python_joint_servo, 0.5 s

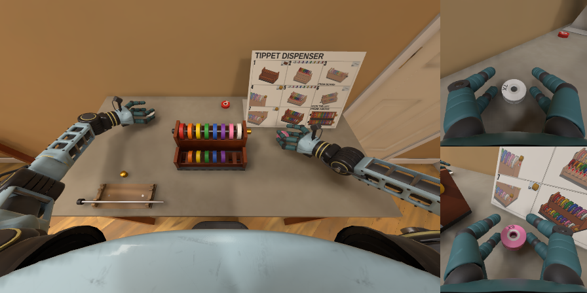R joints -13 83 -23 117 -123 -6 -82, 487 -265 56, 76 53 -37, 57 -82 -1, 39, tips 19 -28 131, 19 28 131, -19 29 131, -19 -29 131. L joints 37 50 -42 54 140 -46 -3, 642 351 34, 70 -63 -34, -67 -74 0, 57, tips 19 37 131, 19 -37 131, -19 -36 131, -19 37 130. Torso joints 705. Base. Head 0 58. Camera 122 0 541, 53 0 -85, 0 -100 0
right.servo_j([-0.234, 1.444, -0.400, 2.039, -2.140, -0.110, -1.434])
right.gripper.move(0.039)
right.move_thumb(0.019, -0.028, 0.131)
right.move_index(0.019, 0.028, 0.131)
right.move_middle(-0.019, 0.029, 0.131)
right.move_ring(-0.019, -0.029, 0.131)
left.servo_j([0.647, 0.875, -0.733, 0.945, 2.444, -0.801, -0.049])
left.gripper.move(0.057)
left.move_thumb(0.019, 0.037, 0.131)
left.move_index(0.019, -0.037, 0.131)
left.move_middle(-0.019, -0.036, 0.131)
left.move_ring(-0.019, 0.037, 0.130)
torso.move(0.705)
base.move(0.000, 0.000, 0.000)
head.move(0.001, 1.014)

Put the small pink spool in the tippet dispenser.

right.servo_j([-0.290, 1.372, -0.183, 2.137, -2.088, 0.207, -1.368])
right.gripper.move(0.040)
right.move_middle(-0.019, 0.025, 0.131)
right.move_ring(-0.019, -0.024, 0.130)
left.gripper.move(0.058)
left.move_middle(-0.019, -0.037, 0.131)
left.move_ring(-0.019, 0.037, 0.131)
